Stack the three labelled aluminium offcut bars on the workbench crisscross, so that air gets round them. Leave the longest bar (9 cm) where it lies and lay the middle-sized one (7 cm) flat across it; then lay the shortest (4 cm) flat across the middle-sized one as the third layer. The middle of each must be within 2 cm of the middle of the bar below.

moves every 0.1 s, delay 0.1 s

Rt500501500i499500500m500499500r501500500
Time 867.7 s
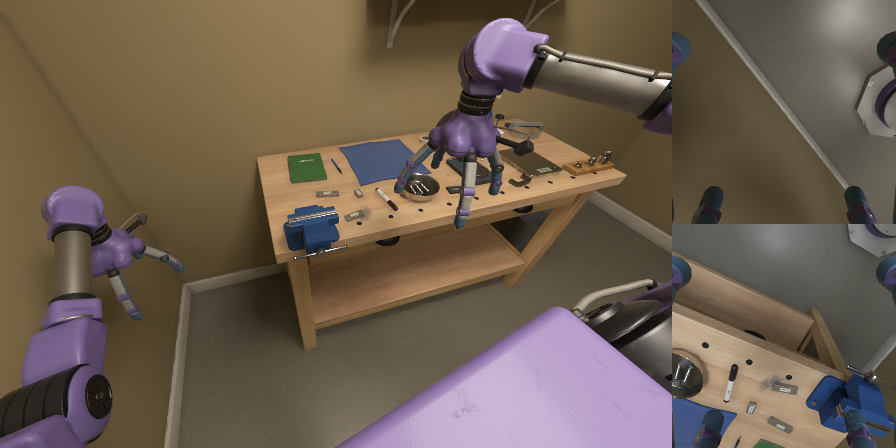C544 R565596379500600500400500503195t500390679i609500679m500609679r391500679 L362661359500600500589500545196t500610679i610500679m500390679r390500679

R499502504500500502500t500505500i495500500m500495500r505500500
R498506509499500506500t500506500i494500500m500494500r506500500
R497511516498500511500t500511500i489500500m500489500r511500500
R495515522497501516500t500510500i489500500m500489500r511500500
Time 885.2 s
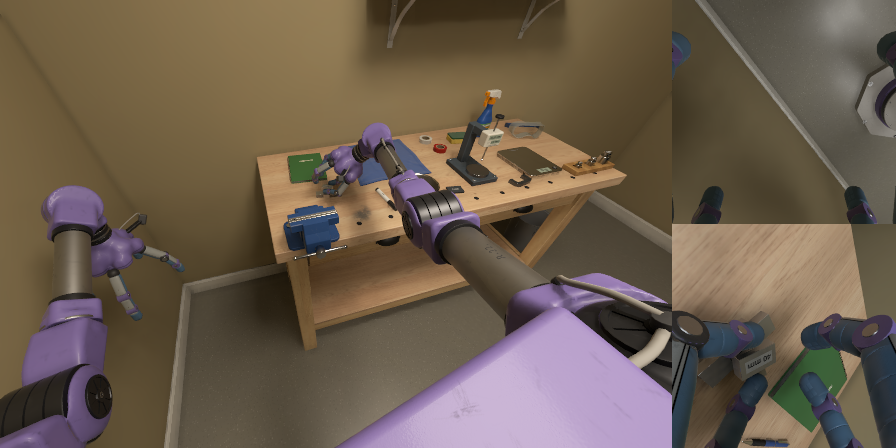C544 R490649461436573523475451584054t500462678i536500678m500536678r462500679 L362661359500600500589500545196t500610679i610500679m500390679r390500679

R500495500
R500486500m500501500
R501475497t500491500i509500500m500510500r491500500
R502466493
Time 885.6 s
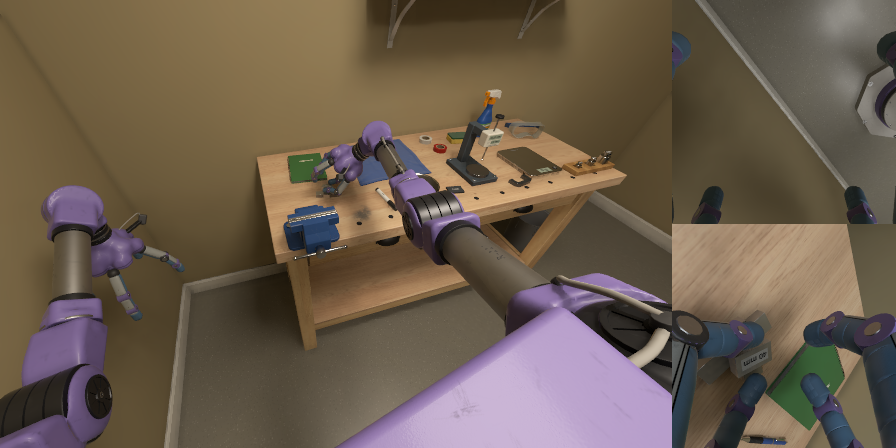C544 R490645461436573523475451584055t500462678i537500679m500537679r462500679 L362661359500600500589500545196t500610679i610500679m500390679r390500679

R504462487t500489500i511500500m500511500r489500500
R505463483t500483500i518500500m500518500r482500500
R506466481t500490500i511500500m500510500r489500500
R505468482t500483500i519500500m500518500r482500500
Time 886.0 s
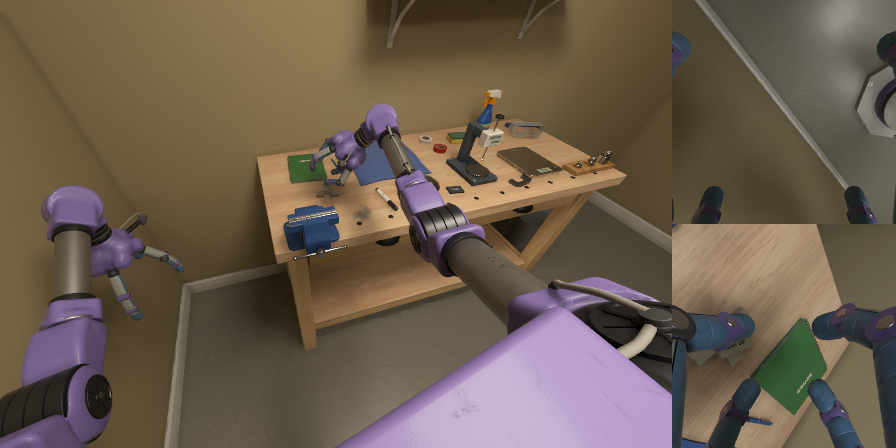C544 R491629456436573524476451584088t500445679i553500679m500553679r447500679 L362661359500600500589500545196t500610679i610500679m500390679r390500679

R504473485t500494500i508500500m500507500r493500500
R503481489499499500500t500484500i517500500m500517500r483500500
R502489493t500485500i515500500m500516500r484500500
Rt500487500
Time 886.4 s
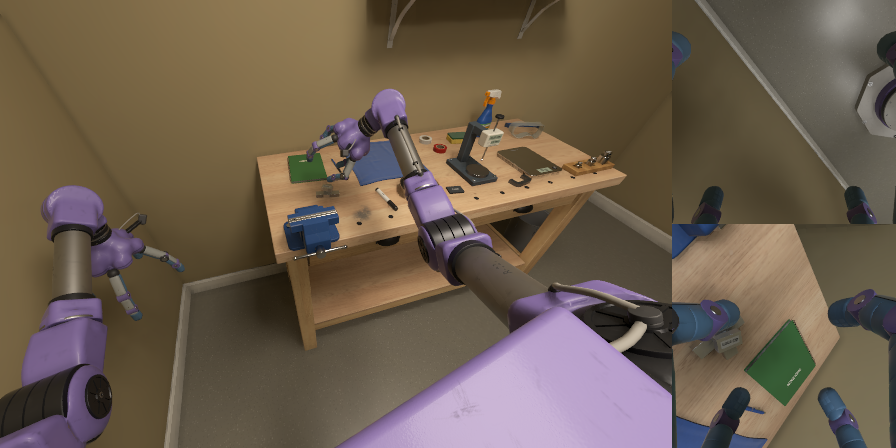C544 R493620450436573524475451584117t500431679i568500679m500568679r432500679 L362661359500600500589500545196t500610679i610500679m500390679r390500679

hold
hold
hold
hold
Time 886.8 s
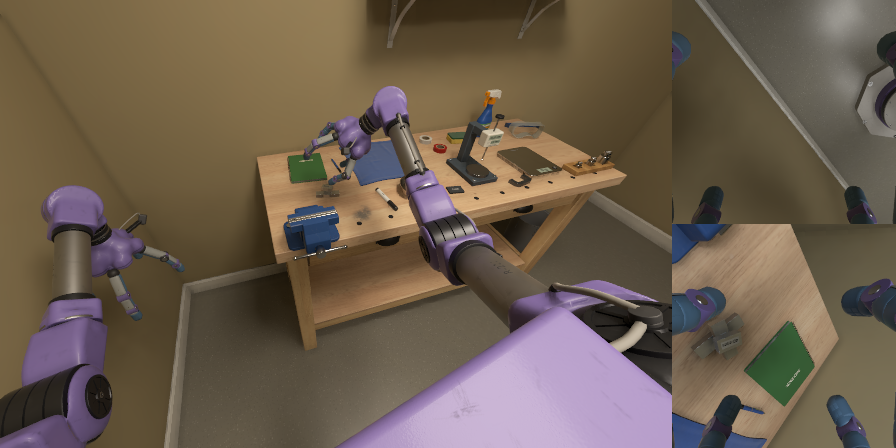C544 R493619449436573523475452584137t500422679i578500679m500578679r422500679 L362661359500600500589500545196t500610679i610500679m500390679r390500679

hold
hold
hold
hold
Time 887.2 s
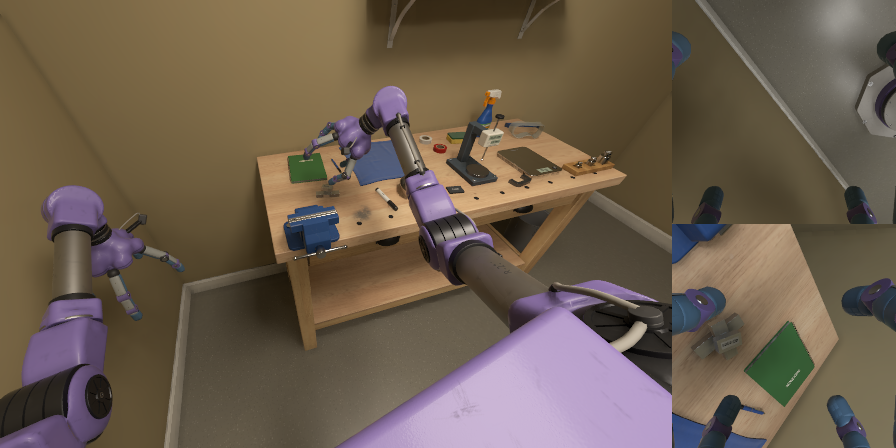C544 R493619449436573523475452584137t500422679i578500679m500578679r422500679 L362661359500600500589500545196t500610679i610500679m500390679r390500679

hold
hold
hold
hold
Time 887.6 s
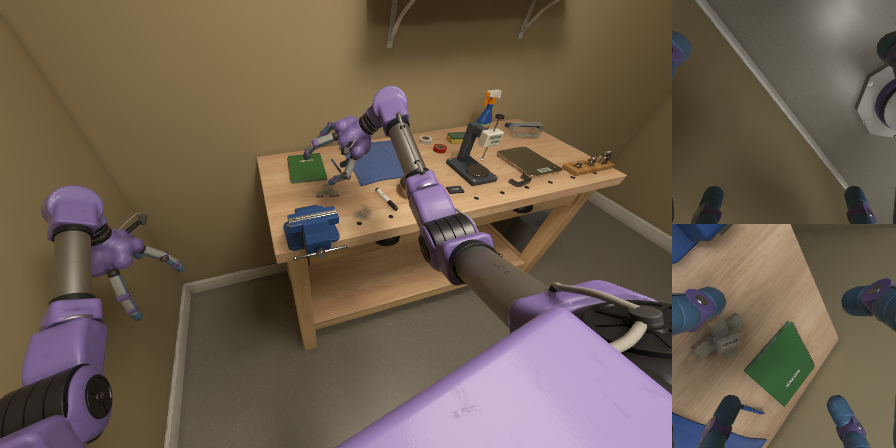C544 R493619449436573523475452584137t500422679i578500679m500578679r422500679 L362661359500600500589500545196t500610679i610500679m500390679r390500679

done
